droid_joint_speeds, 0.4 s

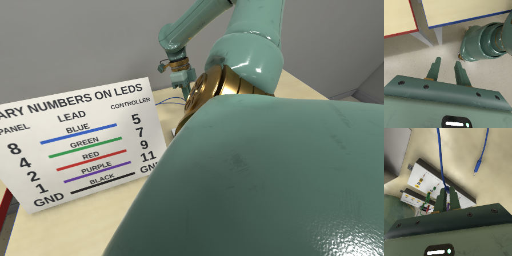R joints 41 124 -67 114 145 -81 13, 205 -530 109, -28 25 -93, -14 -97 -21, 9. L joints 81 80 -58 132 136 -97 -4, 390 263 184, 3 -38 -93, -100 -8 0, 34. Torso joints 216. Base. Head -82 50. Camera 132 -76 494, 9 -64 -77, -99 -14 0

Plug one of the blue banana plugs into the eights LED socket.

[0.36, 0.10, -0.19, 0.11, 0.18, -0.15, -0.59, 1.00, 0.01, 0.00, 0.00, 0.00, 0.01, 0.00, 0.00, 0.69, -0.002, 0.000, 0.000, 0.000, 0.00, 0.00]
